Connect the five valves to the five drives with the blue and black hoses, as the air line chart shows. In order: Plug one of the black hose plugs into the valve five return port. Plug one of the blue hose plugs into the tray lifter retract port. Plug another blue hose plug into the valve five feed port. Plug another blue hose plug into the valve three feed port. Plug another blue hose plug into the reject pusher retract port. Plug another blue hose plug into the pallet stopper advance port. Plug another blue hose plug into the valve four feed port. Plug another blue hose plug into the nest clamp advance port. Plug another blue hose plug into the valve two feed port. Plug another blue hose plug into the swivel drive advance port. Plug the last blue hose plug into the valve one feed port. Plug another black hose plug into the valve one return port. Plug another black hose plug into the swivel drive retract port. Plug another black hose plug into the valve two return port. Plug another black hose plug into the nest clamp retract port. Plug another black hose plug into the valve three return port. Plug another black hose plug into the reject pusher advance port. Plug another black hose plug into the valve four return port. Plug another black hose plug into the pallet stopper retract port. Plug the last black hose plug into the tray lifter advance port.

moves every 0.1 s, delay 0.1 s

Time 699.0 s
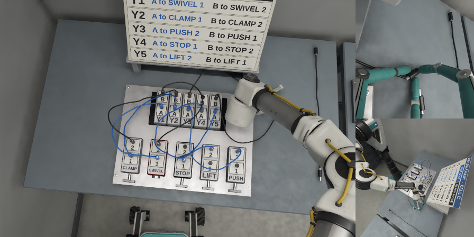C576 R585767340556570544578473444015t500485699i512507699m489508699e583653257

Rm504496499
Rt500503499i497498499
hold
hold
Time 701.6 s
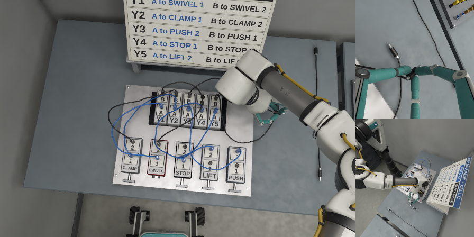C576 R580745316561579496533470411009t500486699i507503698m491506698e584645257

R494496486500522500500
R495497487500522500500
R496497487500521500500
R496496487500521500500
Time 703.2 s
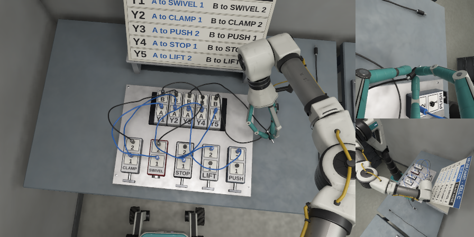C576 R571743297530577444443467425008t500487699i506504698m491507699e579655259

R490504494496521499500
R490504494497521499500
R490504494497520499500
R490503494497520499500
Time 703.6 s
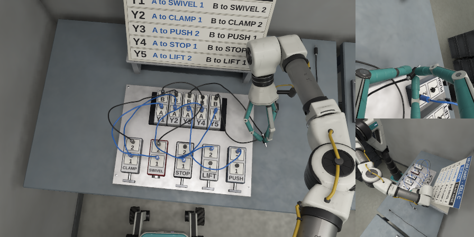C576 R567745295516574434426465443007t500487699i506503698m491507699e576660260

R490503493496520499500
R490504493496521499500
R490506493496521499500
R490509494496521500500
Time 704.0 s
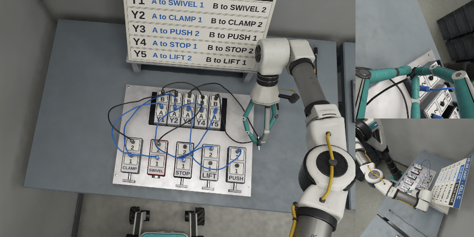C576 R563746292500571429414464464007t500487699i506503698m491507699e575665260

R489512495496520500500
R489513496497519501500
R490513496497517500500
R492510496498514500500
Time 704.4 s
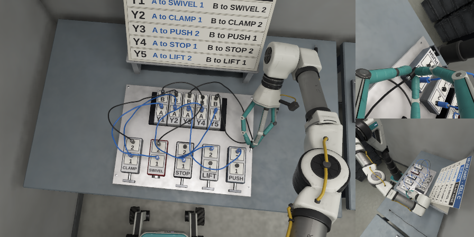C576 R558750291483567428408463487007t500487699i506503698m491507699e574670258

R494508496498510500500
R495504497
hold
hold
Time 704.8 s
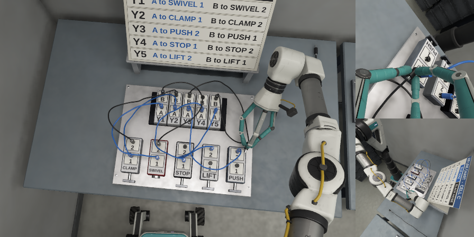C576 R556754291473565429407462501007t500487699i506503698m491507699e573674257

hold
R499498498i500500499m503495499
hold
R499499498501502500500
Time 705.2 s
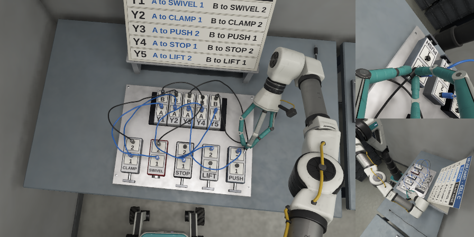C576 R556754291473565429407462501007t500487699i506503698m491507699e573674257

R500501497502505500500i499499500m504496498
R501504496502507499500
R501505496502507499500
R499505497501505500500
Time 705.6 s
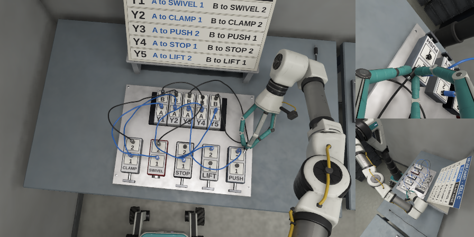C576 R556755291469567432407463505007t500487699i506503698m491507699e576674256

R499504498
R498504497t500502499m502498499
R498505496t500499500i500499500m501500500
R497505494i501500500m499500500
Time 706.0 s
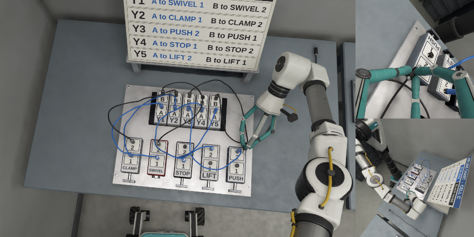C576 R556757291467567434408462508008t500487699i506504698m491507699e577675254

Rt500498500i501500500m498500500
Rt500498500i500500499m497501500
R499502497t500498500i499499499
Rt500499500i498499500m498501500
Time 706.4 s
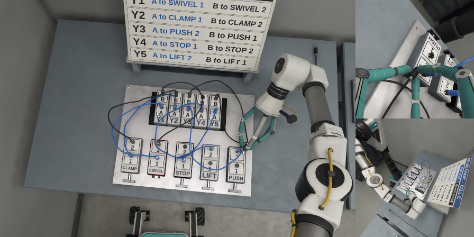C576 R555758290467567433408462508015t500484699i511506698m489508699e578676254

Rt500501500
Rt500501500i496498500
hold
Ri495497499
R499499498
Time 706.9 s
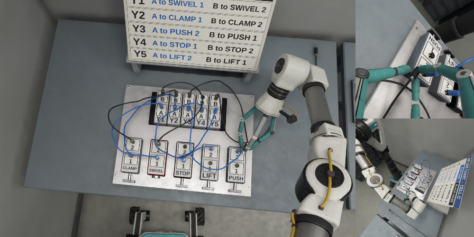C576 R556758290466567433408462508016t500485699i512507699m488509699e578676254

R498498498i494496499
R498498497500497499500
R497499497500495499500i494496499
hold
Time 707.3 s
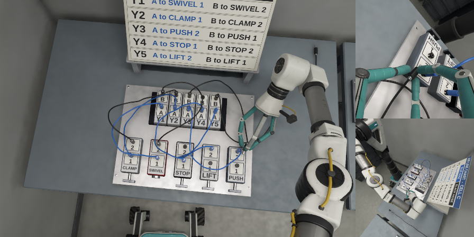C576 R555757290467567433408462508015t500485699i510506698m488509699e578676254

R498500497501497500500
hold
Rt500502500i499500500m501498500
Ri497499500m503497499
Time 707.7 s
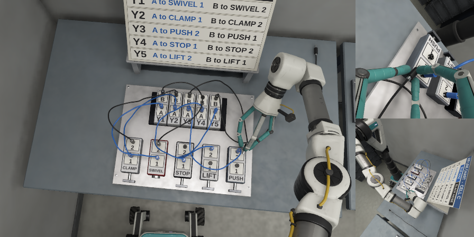C576 R555757290470567432408462504014t500485699i509505698m487509699e577675255

R499501498t500506498i493496498m508494497
hold
R499500497i492495497m505497498
R500499497500500499500i491494497
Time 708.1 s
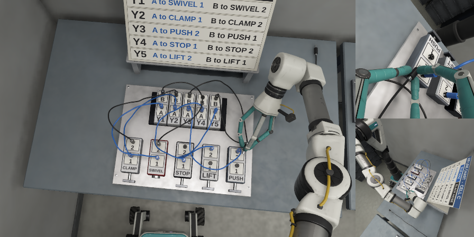C576 R555757290470567432408462504010t500487698i509505699m490506698e577675255

R500498498t500505498i490493496m506497498
R500495498t500506498i489493496m508496498
R499492498t500507498i488492495m509495497
R499491498t500508497i489493495m509493496
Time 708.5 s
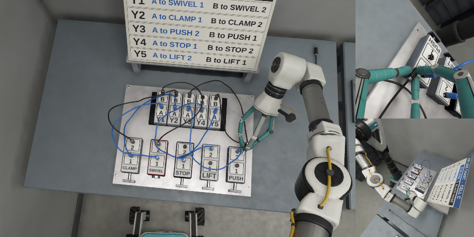C576 R555757290470567432407463504008t500488698i507504698m491507698e577675255

R499493498t500509497m511492495
Rt500505499i496499500m506494498
Rt500502500i499500501m503496499
Rt500496503i505504504m496500503
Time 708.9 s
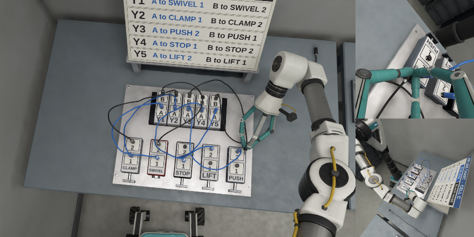C576 R556755290470567432407463504000t500491697i502500696m495505697e579674254

Rt500500502i501502503m500498502
Rt500502501i499501502m502498501
Rt500505500i497499500m504497500
Rt500506500m501499500
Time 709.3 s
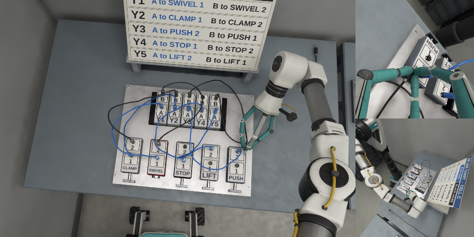C576 R556755290470567432407463504003t500490700i504502700m493505700e579674254

R499499497t500506500
Rt500504498i495497498m506495497
Rt500509495i488492494m515490493
Rt500515492i481488490m522486489
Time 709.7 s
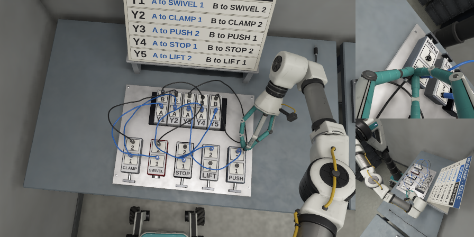C576 R556755289470567432407463504001t500493700i503503700m492506701e579674254

Rt500517493i480488490m523485489
Rt500512496i487493494m515488493
Ri487493494
hold
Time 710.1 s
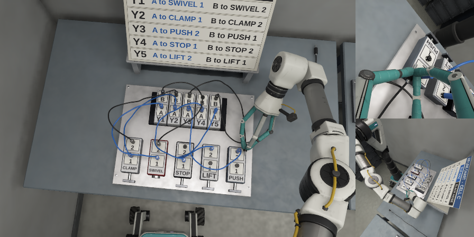C576 R556755289470567432407463504000t500493699i502500698m497506699e579674254

R499497498t500507497i493497496m507492495
R498496499500499500500t500497499i504504499m496498498
R497496500501495500500t500491500i512508501m489502500
R496497501502491499500t500491501i512508502m489503501
R496499501503490499500
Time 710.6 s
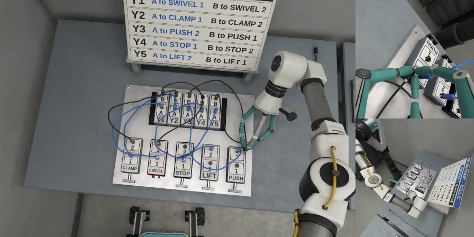C576 R556755290472567432407463501012t500486699i510506698m489506699e579674254

R497500500502491499500
R498500499
hold
hold
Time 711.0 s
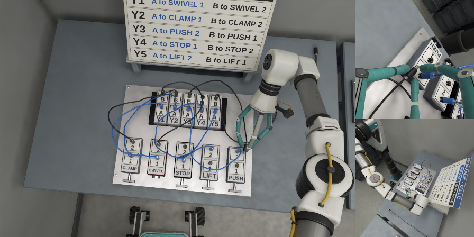C576 R555755290479569431407463491021t500483700i515508699m485509700e577672256

hold
R499502498
R499506498
R498508498
R498508498
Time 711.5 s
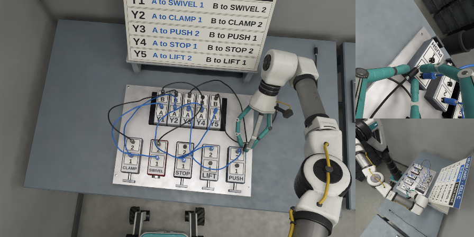C576 R555756290479569431407463491021t500483700i515508699m485509700e576673256

R498505498
hold
hold
hold
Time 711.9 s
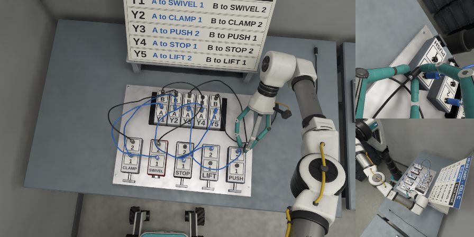C576 R555758290479569431407463491022t500483700i516509700m485509700e574674257

hold
R499499497501502499500
R499499497501504500500t500503500m503498500
Rt500505500i499500500m501500500
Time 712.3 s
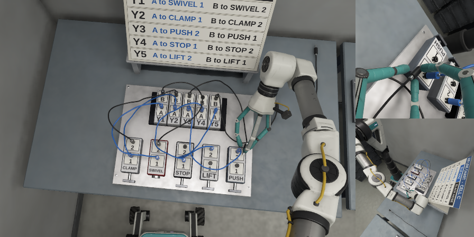C576 R555758290479569431407464492023t500483700i516509700m485509700e575674256

R499499497500502500500t500501499i497499499m503499499
Rt500504498i490495497m509495497
Rt500504498i490494497m509495497
hold
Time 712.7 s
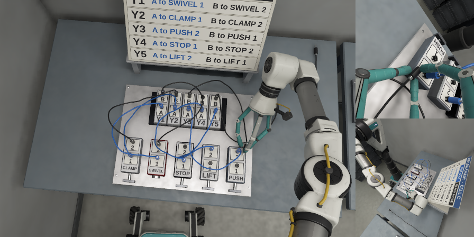C576 R555758290477569432407464494016t500487698i514508699m486506699e576674255

Rm507499498
hold
R498499497
R498497497
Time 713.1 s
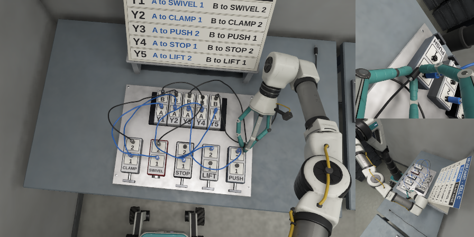C576 R555758290477569432407464495014t500488698i514508699m487505698e576674255

R499495497
R499492497m507501498
R499490497i495496498
R499491497i498497499m508500498
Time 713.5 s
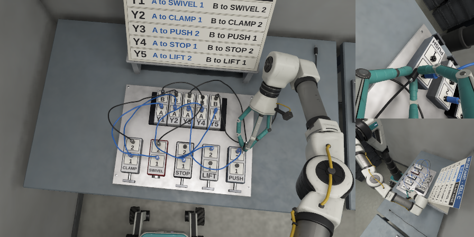C576 R555757290477569432407464495010t500489698i510506698m489506698e577674255

Rt500505499i496498499m506496499
Rt500506498i494498498m506494498
Rt500507498i492497498m507492498
Rt500508497i490496497m509491496
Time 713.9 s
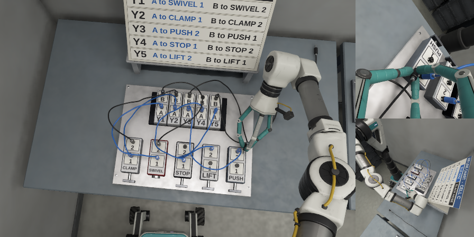C576 R555756290477569432407464494007t500490697i510504698m491506698e579673255

Rt500509497i490496496m511490495
R500494499t500510497i489495496m513490494
R502487499t500511496i488494495m514489493
R504478499501498501500t500512496i487493495m515488493
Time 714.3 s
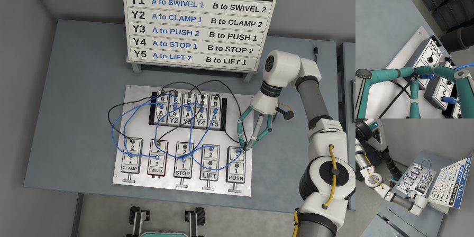C576 R555755290477569432407464494006t500491697i508504698m490505698e579673255

R504470499502496502500t500513495i486493494m516487492e513481499
R502466499504492504500
R498467498506488505500
R495469497507486507500
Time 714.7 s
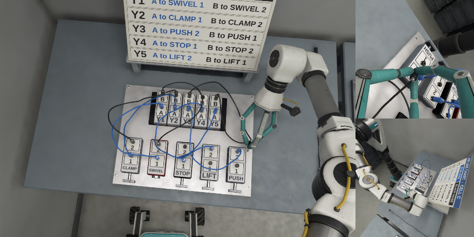C576 R557746290479571433409461488006t500491697i508504697m490504698e583667254

R494471495508485507500
R494471495508484508500i487493495m516486492
R495471495508484507500
R494471494508484507500e512479494
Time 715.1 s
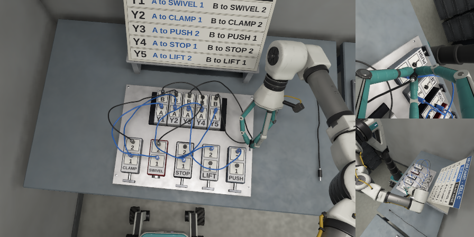C576 R556736289485576436416456468006t500491697i507504697m490504698e590660252

R493472494507484508500
R492473493507484508500
R490475492507485508500
R487476492508485507500i489492495e511485493
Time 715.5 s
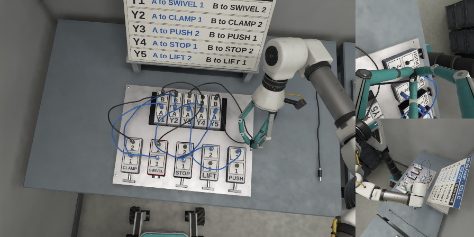C576 R554728288490580441428453449006t500491697i507504697m489503699e594653249

R485476492508485507500
R484476492508484508500
R484476493508484508500
R485477493508484508500
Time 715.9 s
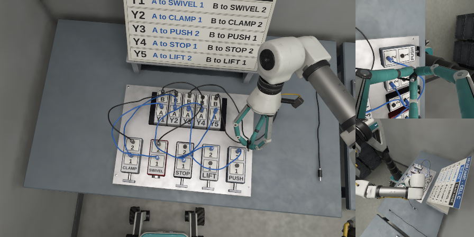C576 R550720286493585447444453432006t500491697i507504697m489503698e598648247

R484477493508484508500
R484477492508484507500
R484477492508484507500t499513495i490492496m518486491
R484477492508485507500
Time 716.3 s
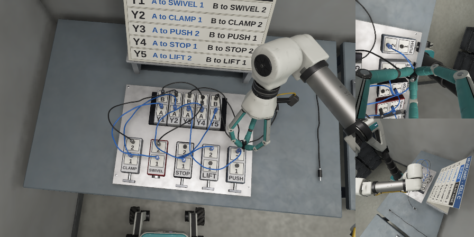C576 R545713284494589455462456419006t500491697i507504697m489503698e600645244

R485478492507485508500
R486480491507484508500
R488483491508484508500t500513496i484491493m520491492
R490487490508484507500
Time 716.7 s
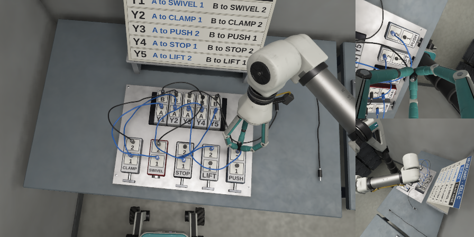C576 R540706282494592462482461410006t500491697i507504698m489503698e602642242

R492491489508484507500
R494493488508484508500
R494494488508484508500
R494494488508485508500
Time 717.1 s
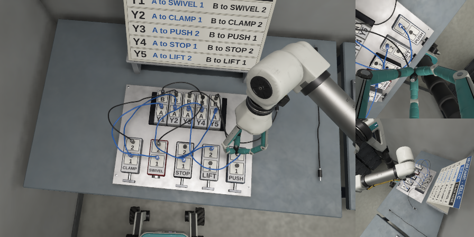C576 R538704279492595470503470405005t500491698i507504698m490504699e605641239

R494494489508485507500
R494494489508485507500
R495493489508484507500
R497496489508484508500e513499481
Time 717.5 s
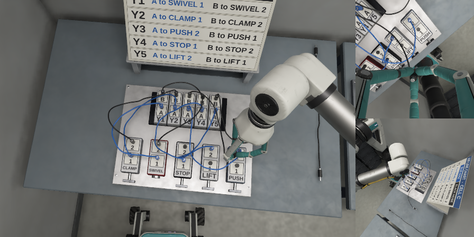C576 R536702276489597477522480405005t500491698i507504698m490504699e609642234

R501500490508484508500
R507507490508484508500
R513515490508484508500
R519520491508484507500
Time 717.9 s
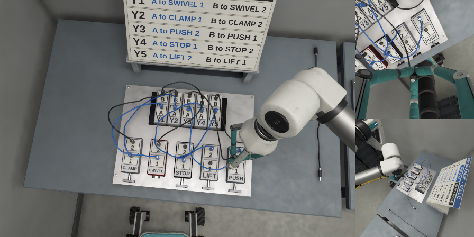C576 R537703274483597484542492409005t500491698i507504698m490505699e613642228

R522522492508484507500
R522523492508485507500
R521524492508486507500
R520528494507488506500
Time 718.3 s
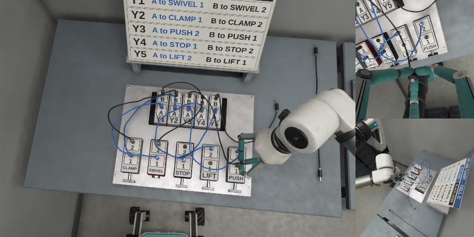C576 R544711272477597489558505419005t500491698i507504698m490505699e620645216

R518533497505491504500
R516538500503494503500
R514543501
R510545501
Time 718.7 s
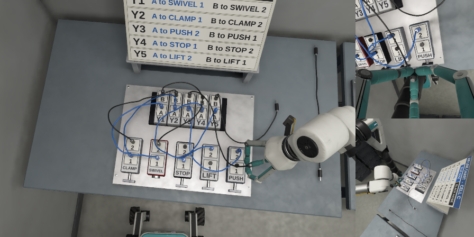C576 R550723271473596492566512426005t500492698i507504698m490505699e623648207

R503545502
R495541504
R488536506
R486530505
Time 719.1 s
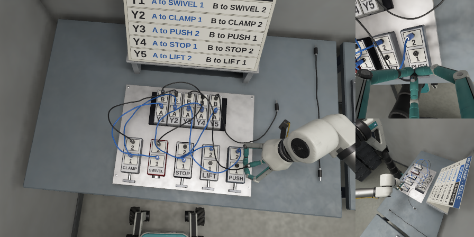C576 R551738272473596492566512426005t500492698i507504698m490505699e622652207

R487522504
R491514503
hold
R497502500
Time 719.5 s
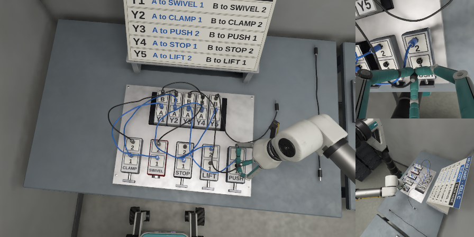C576 R547746274473596492566512426005t500492698i507504698m490505699e620655212

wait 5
R499498500
hold
hold
R499499500
R499501500500500498500
